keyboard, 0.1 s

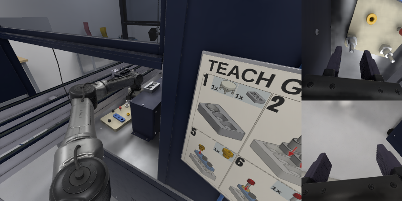R 72 749 -213, 0 100 0, -9 0 100, 94. L -93 498 746, 0 100 0, -86 0 51, 40. Base. Head 85 33. Camera 1378, 0 54 84, 100 0 0

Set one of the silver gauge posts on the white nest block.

L> f2
